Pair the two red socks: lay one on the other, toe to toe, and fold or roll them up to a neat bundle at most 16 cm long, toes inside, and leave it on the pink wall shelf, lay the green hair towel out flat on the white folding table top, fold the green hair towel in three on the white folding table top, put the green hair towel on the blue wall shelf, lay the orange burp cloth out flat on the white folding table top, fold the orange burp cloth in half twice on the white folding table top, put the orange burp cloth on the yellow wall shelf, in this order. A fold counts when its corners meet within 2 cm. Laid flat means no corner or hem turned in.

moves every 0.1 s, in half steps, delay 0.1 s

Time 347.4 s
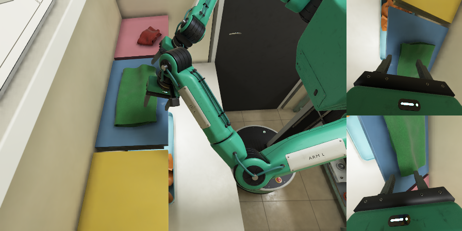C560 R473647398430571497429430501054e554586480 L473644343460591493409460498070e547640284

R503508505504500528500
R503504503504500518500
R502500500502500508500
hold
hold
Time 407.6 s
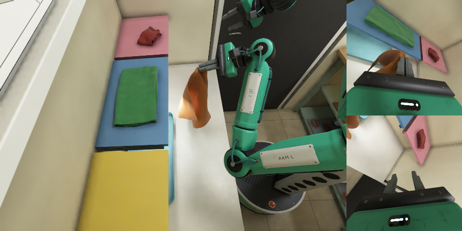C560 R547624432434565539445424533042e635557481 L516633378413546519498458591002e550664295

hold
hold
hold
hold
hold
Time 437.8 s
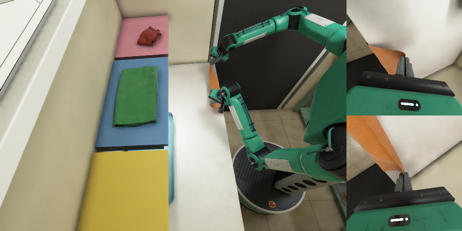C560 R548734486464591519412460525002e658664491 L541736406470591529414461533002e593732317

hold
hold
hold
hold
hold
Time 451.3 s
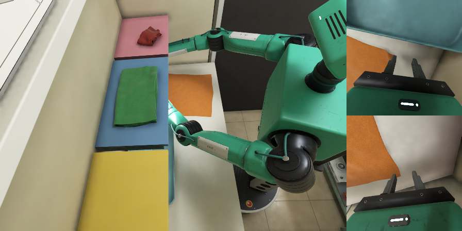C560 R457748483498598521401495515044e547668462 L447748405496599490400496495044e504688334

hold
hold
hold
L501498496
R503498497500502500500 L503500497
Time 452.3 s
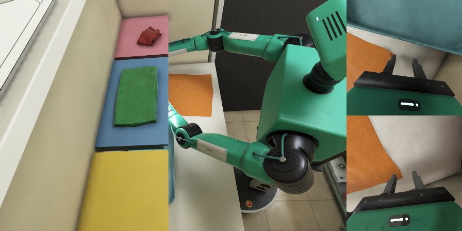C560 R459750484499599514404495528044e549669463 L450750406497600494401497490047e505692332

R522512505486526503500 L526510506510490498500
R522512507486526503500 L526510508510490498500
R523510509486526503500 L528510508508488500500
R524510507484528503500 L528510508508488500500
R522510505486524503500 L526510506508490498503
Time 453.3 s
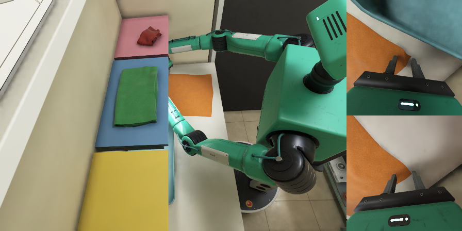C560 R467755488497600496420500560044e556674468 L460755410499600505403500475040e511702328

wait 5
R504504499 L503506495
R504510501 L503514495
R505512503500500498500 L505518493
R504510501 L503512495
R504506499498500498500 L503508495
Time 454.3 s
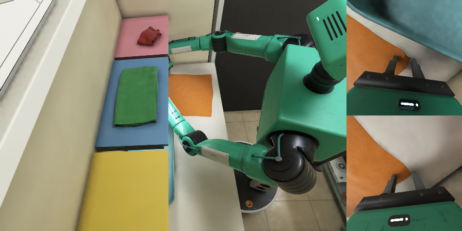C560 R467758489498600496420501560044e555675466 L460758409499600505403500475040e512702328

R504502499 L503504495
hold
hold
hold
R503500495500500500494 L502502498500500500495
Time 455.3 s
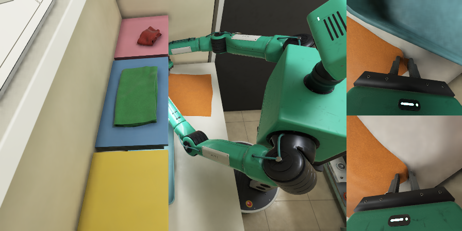C560 R468759489498600495420502560027e554675466 L461759409499600505403500475025e512703328

R507500492 L508502498
R507500492500500500493 L506502499500500500495
R507500492 L508502498
R507500494500500500495 L505502497500500500495
L505502497
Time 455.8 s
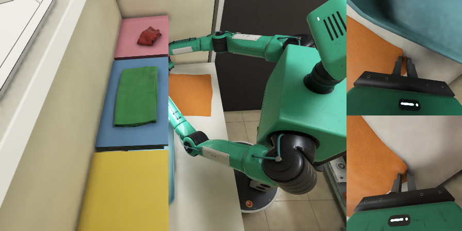C560 R469759488498600495420502559011e556676467 L462759410499600505403500475010e513704328

R505500495500500500497 L505504497500500500497
R505500495 L505502497
R505500497
R505500497 L503502497500500500503
hold
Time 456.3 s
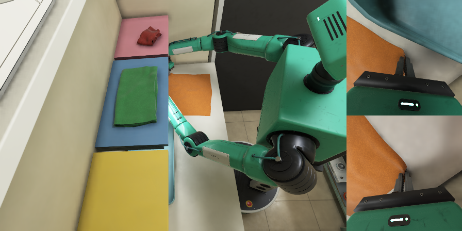C560 R469759487498600495420502559006e557676468 L463759410499600505403500475005e513704328

hold
R503500497500500500497 L502502498500500500497
L503502497
R503500497500502500504
L503502495500500500504
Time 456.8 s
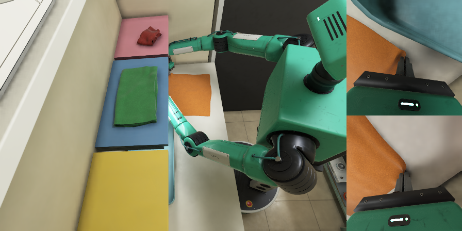C560 R470759487498600495420502559003e557676468 L463759410499600505403500476003e513704328

hold
hold
R503500497500500500495 L501502496500500500495
hold
hold
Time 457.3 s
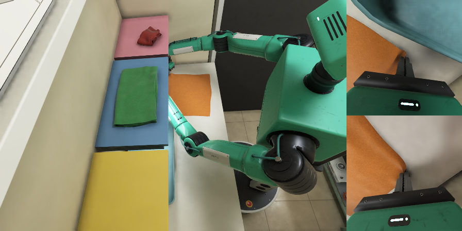C560 R470759487498600495420502560002e558676468 L463759410499600505403500476002e513705327

hold
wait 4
R510486498503494503500 L509488494499506504500
R518472496506490507500e534484533 L517474494498512509500
R526460496506490509500 L523464495497516513500
R528458496506490509500 L525462494497516513500e495504487
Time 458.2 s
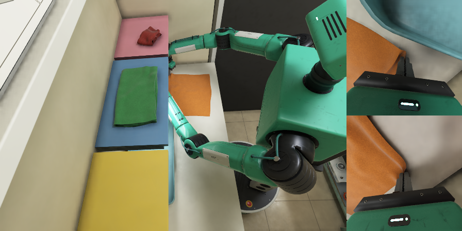C560 R472756487495600497417498556002e562675472 L465756410495600505402496481002e514706326

R528458496506488509500 L527462494496516511500
R529460493506488509500 L527462494496516511500
R534458495505486511500 L531462493497518515500
R538458496505482513500 L535460492498520519500
R542456495505478513500 L541456491500520520500
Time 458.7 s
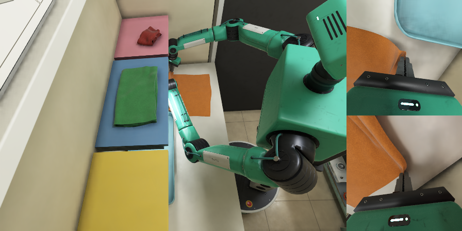C560 R479746486487599501412488547002e576670483 L472746409483598504402483496002e514709321

R544456494507478513500 L541456491501520522500
R544456494507480515500 L543460492498520521500e494508481
R546458494505480513500e565476526 L545462492498520521500
R548460493505478511500 L545462492502518516500
R548458493506478507500 L548462493502516510500
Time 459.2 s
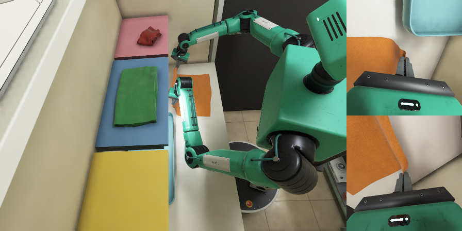C560 R491736485475597502408475529002e594664492 L484736408465593509408464514002e514712315

R549460491507480505500 L548462493502514508500
R550462493507480505500 L547464492504514507500
R550470493507480505500 L547472492504514507500e500502490
R550480493505480503500 L549482491503514505500
R550492493505480503500 L549494491501514504500
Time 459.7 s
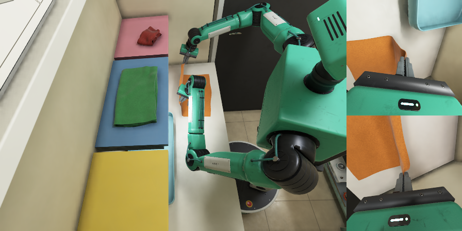C560 R503727484470595503405469510002e609658496 L496727407460590516413457524002e514714312

R552504493505480503500 L549506491498512502500
R552514493503480503500 L547514492498510500500
R549518491503478503500 L550518493498510500500e511510493
R547522492503478503500 L548522493498512500500
R545524492503480503500 L545524492498512500500
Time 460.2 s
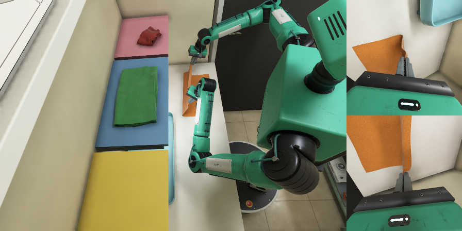C560 R516730482467594500406467491002e622655497 L509730405461590520417456534002e517717310

R544528494503482503500 L543528490498510500500
R542528495503484503500 L541530493498508500500
R538530496500484502500 L538532494496506501500
R536532494500484502500 L536534494496506501500e509508496
R534536495501484504500 L536536494496508499500
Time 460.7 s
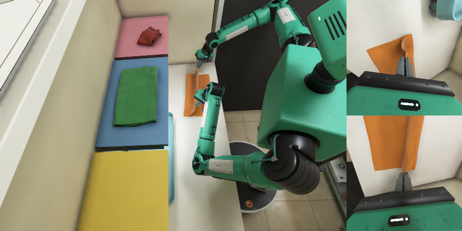C560 R526738482464593495410464476002e632653496 L519738404462590520420457541002e522721308

R534536495501484504500 L532536495496508499500e527518494
R532534495500486502500 L532536495498506500500e548528493
R530534495500488502500 L532536495e557532489
R527538494500490502500 L527538494500502500500e555530490
R524536497498492502500 L523536495
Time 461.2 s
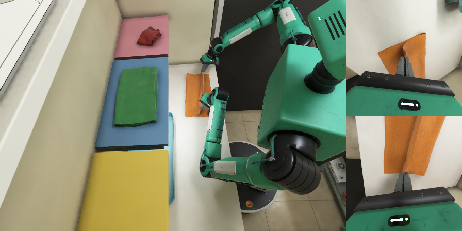C560 R534748481463592491414462465002e636653496 L527748404463591520422458546002e530726305

R516522497500494502500 L513522495
L505506497500502502500
R502498498
hold
R502498498500500500500
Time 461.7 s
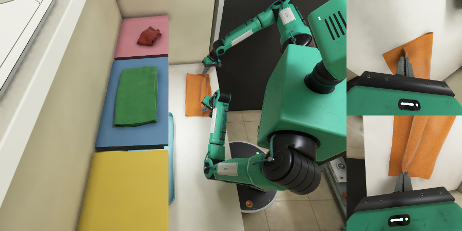C560 R537752481462592490416461462002e637653495 L529752403463591521423458547002e535729304

hold
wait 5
R487478499500504500500 L491482498500498500500
R473462500500508498500 L482464500500496500500
R464454502502512498500 L473454500502496500500
R462456502502512500500 L471456500502496502500
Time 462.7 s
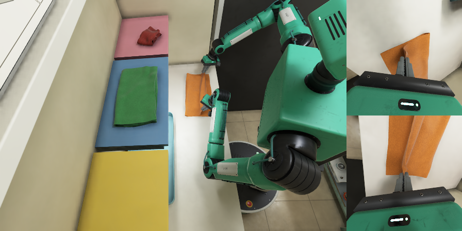C560 R534748481463592490415462465002e636653495 L528749403463591520422458546002e534728305

R464456502502510500500 L469456499502496502500
R464456502500512498500 L467456499502494502500e478486513
R462454502500514498500 L465456500502494502500
R460452503500516498500 L459452501500492502500
R458452503499516496500 L459452499500492502500
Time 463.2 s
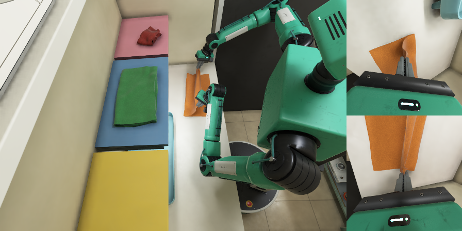C560 R524737482463593494411463475002e631654496 L519738404461590521420456541002e530725308

R458454503499518496500e460500505 L457454499500492502500e475480516
R455462502500518498500 L456464497500492502500
R456472504500518498500 L454474498500492502500
R456486504499518496500 L454486498502490502500
R456494504499518496500 L455494500502488502500
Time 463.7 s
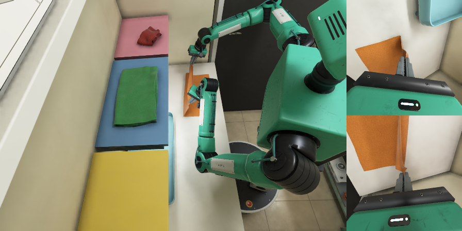C560 R513728483465594499407465490002e622655497 L507728404459589518418455535002e525721311

R454498504497518497500 L454500498502486500500e485490505
R454498504498520498500 L454500498502488500500
R454500504498520498500 L451502499502488500500
R454500504497520497500 L451504499502486500500
R452506505497518497500 L449510501499486496500
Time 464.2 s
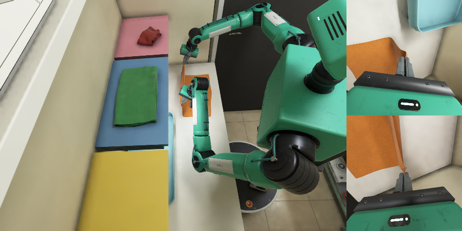C560 R500728484468595501405468506002e609659496 L495728405458589516415455526002e522719312

R448514505497518497500 L449516501499486494500e486486511
R446524506497520497500 L447524502498486492500
R448530503495520495500e432516480 L447532500498488490500
R449532503495518497500 L449534499500488490500
R450530505497518497500 L452534498500486490500
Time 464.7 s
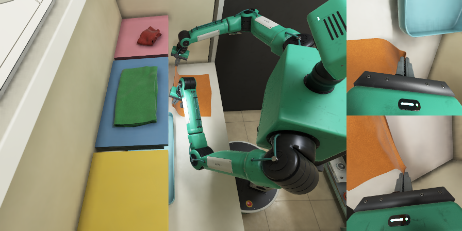C560 R487733485472596501407473524002e594663492 L482733406462592511409461516002e519716315

R456530504497516495500 L455532500498486490500
R458528503499516494500 L455530500497486488500
R458528505498514492500 L457528499499486486500
R460528505498512492500 L457528499499486486500
R462526504498512492500 L459530499497488486500
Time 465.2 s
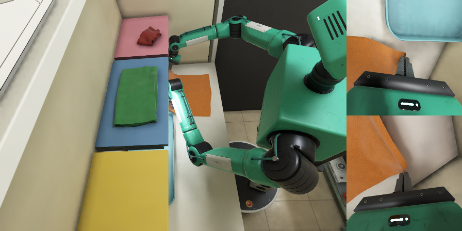C560 R474741486478597501410479537002e578668485 L470741407471596506405471505002e518713319

R466522503499512494500 L465528498497488486500e480474523
R478512503501508496500 L479516497
hold
hold
hold
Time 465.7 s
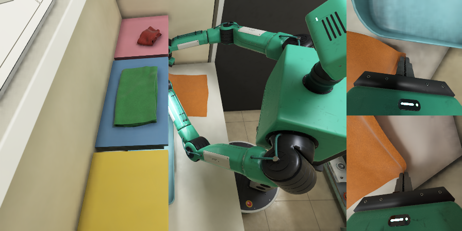C560 R467746487483599501412484544002e567671478 L462747408479598504402479498002e515709323

hold
R502498500 L499502494
hold
hold
hold
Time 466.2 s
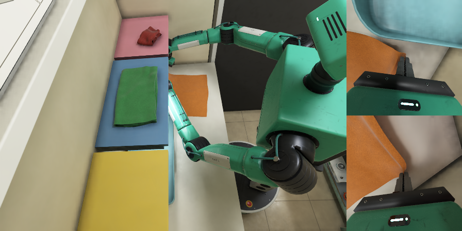C560 R467746487483598501412484544002e567671478 L462746408479598504402479498002e515709323

hold
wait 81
R518482496501496504500 L515486493499504504500
R533468491504492507500 L528474490500508510500
R544460488504488509500 L539468489501512514500
R544462488504486507500e552480531 L541468489502512516500
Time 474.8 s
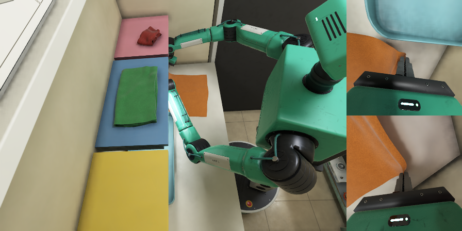C560 R471743486479598502411480541002e572670481 L466743407475597505403475502002e516711321

R543466488504486507500 L537470490499512515500
R541466489504488507500 L535472490499512515500
R541468493503488505500 L535474492500512510500
R542466495503488503500 L538472494502510508500
R544468494505488503500 L538470494500508508500
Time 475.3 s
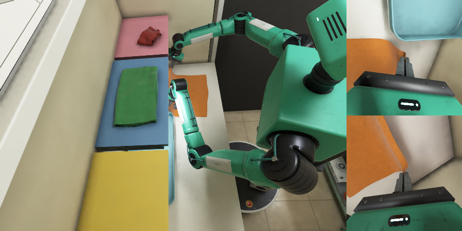C560 R481734484473596502408474530002e586665489 L475736406464593509408463512002e518715316

R543468492505488503500 L537472492500508508500e500500492
R545472492504488501500 L539474493499508506500
R547474492502488502500 L539478493499508506500
R550478493505486503500 L543480492499508506500
R554480494505484503500 L543480492501506504500
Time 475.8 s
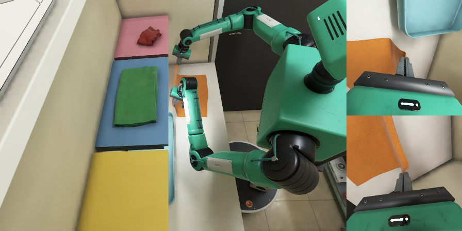C560 R492728483471596502406471520002e598661493 L485730405459590512412457519002e519717313

R556484492505482503500 L547484492501506504500
R556490492505482503500 L548490493501506504500e507508496
R552504493505482503500 L545502492499508504500
R548518493503484503500 L541514493496510501500
R545528492503484503500 L541526493496512501500
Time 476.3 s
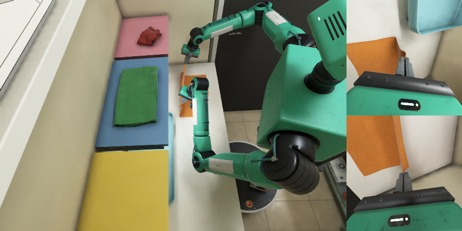C560 R505727482468595502405468505002e612657496 L497728404457589515414454524002e522720312

R545534492504484501500 L544534494498512500500
R546538494504484501500 L543538492498512500500e514514479
R541536493503486503500 L539538493498512500500
R527522494502490502500 L523522495
L509508496
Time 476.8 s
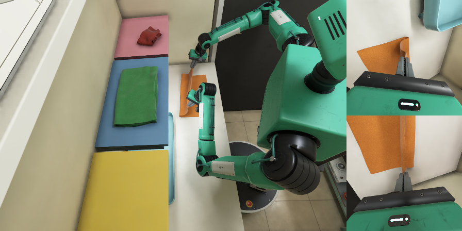C560 R516736481466594500406466492002e622657496 L507737403458589518418454534002e526723307

hold
hold
hold
hold
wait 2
R516514498500492502500 L518514496498504500500
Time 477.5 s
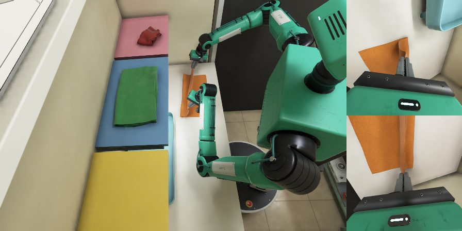C560 R516736481466594500406466491002e622657496 L507737403458589518418455534002e527724307

R532530497501484504500 L534530495498508498500
R540538495501478504500 L543536492498510498500
R540536495501478504500 L541534491498510498500e511510485
R538536496501478504500 L539534491498510498500
R538534496503478503500 L536534494498510498500
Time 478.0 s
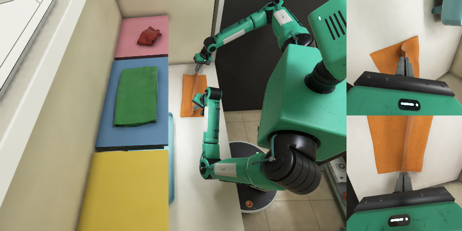C560 R524745480464593494410463476002e628657496 L516745402460590519420456541002e530726304

R536532496503478503500 L536532494498510498500
R534532495501480504500 L534530495498508498500
R528530496500488502500 L528528496
R524526497 L522528497498502500500
R518522496 L518522496e503504497
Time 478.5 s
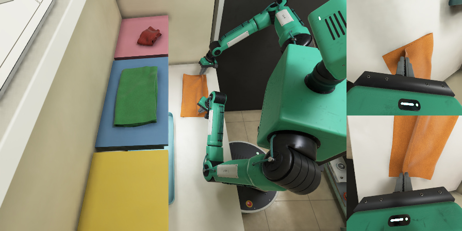C560 R532753480463592489416461463002e633656496 L524754402463591520422458546002e534729301

R514516497 L513516495
R507508496
R503500497500500500514 L502502498502500498514
R502498498500500500509 L502498498502500500509
R502496500 L502496498500500500500
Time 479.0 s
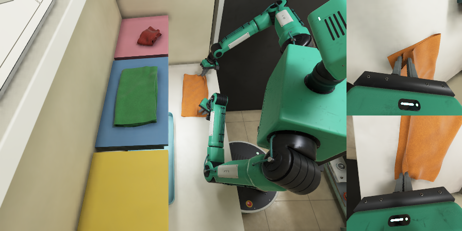C560 R534757480463592489416461463013e633657495 L526757401463591520422458547016e535730300

hold
hold
L502498498
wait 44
R502498498500500502511 L502498498500500500511
R502496498 L503496497
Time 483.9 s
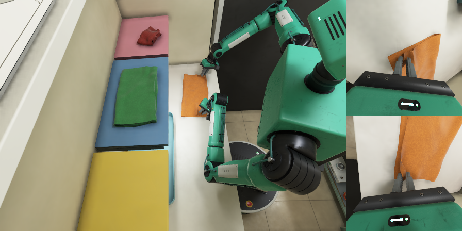C560 R534756480463592489415461463011e633657495 L526756401463591520422458547011e535730301

R504494499500500500511 L505494495500500500511
R506492499 L505492495
R508492500500500500511 L505494495500500500511
R508488500 L507490494
R508488500 L508490492
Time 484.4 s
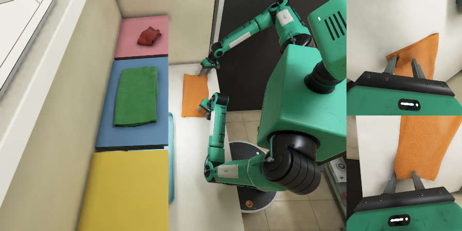C560 R535756480462592489416461463044e635656495 L527755401463591520422458547044e536730301

hold
L503496497
hold
hold
hold
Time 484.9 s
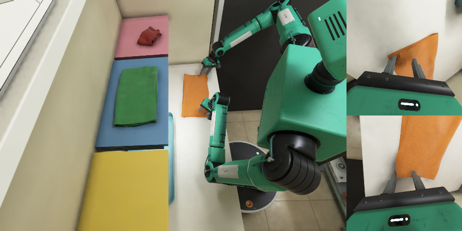C560 R536754480462592489416461463044e636655495 L528754400463591520422458547044e536730300

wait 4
R506498501 L505500497493506489500
R513496503 L507502496485512477500
R515494505 L507502496481514471500e489488525
R515492503 L507502494481514471500
R513492501 L505504495481512471500
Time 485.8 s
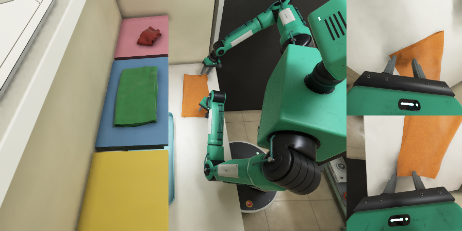C560 R538754481462592489416461463044e637654495 L529755400477596514421473555044e535729303

R510492500 L505506495482512473500
R508488498 L505510497485510479500
R505486497 L505512495488508484500
R503482495 L507508492493504489500
R501478496 L508502490497502497500
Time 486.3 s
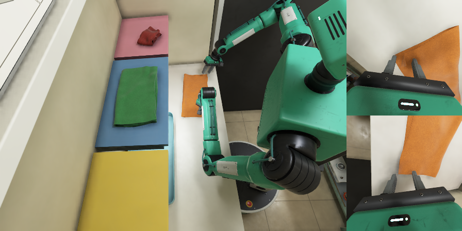C560 R540752482462592489416461463044e640652495 L530757399498600501424498565044e534727309

R503472495 L510500488
R503470493 L511498487
R502468491 L512496489
R500470492 L512492489
R501480494 L510492490
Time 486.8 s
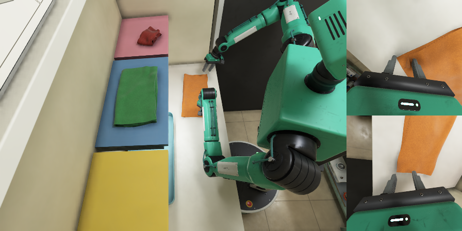C560 R540746481462592489416461463044e642649495 L533757397500600500424500565044e535728307

L510490490
L510492492
R502498498 L510494492
L510496490
L511498487e496502493
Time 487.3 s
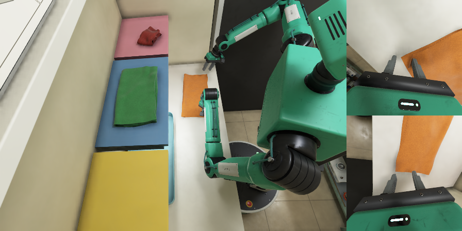C560 R540743481462592489416461463044e643648495 L535756395500600500424500565044e536729306

L513500485
L513500485502500500500
L512496489507502505500
L508490492514504509500
L505480495519506512500
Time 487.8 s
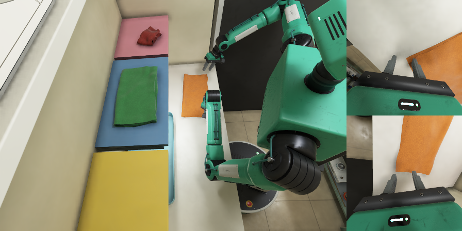C560 R540743480462592489416461463044e643648495 L538756392499600502425498566044e537730303

L503472495519506512500
L502464498519504512500
L502462498519504510500
L502472500512502508500
L502488498505502503500
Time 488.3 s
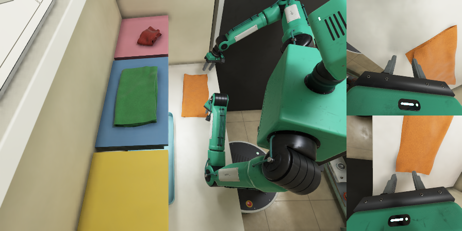C560 R540743480462592489416461463044e643648495 L539749392489598519429479567044e536731296

hold
hold
hold
hold
L485506518498496502492e490492521
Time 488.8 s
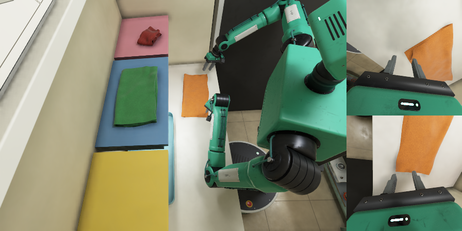C560 R540743480462592489416461463044e643648495 L539747392488597521430477567044e536731296

L473514537495494505484
L472518539495494507500
L479520527495496507500
L489524513
L495528503
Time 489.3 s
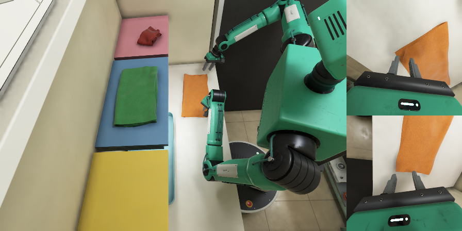C560 R540743481462592489416461463044e643648495 L533752399482597516428476565028e534729302

L498526498
L498520500
L500512500
hold
hold
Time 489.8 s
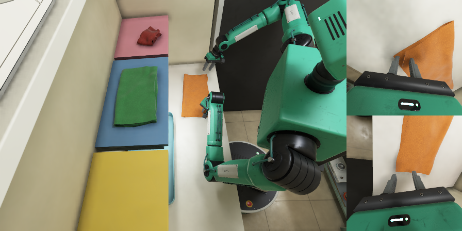C560 R540743481462592489416461463044e643648495 L532757400482597516428476565028e535729302

L502498498500498500490
hold
hold
hold
L502498498500500500491
hold
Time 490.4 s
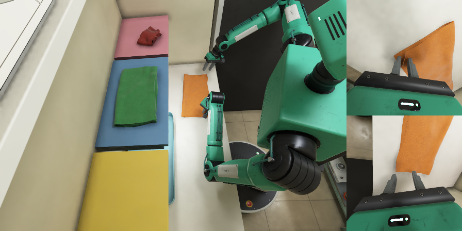C560 R540743481462592489416461463044e643648495 L532757400482597516428476565018e535730302

hold
hold
L500498498500500500491
hold
hold
L502498498
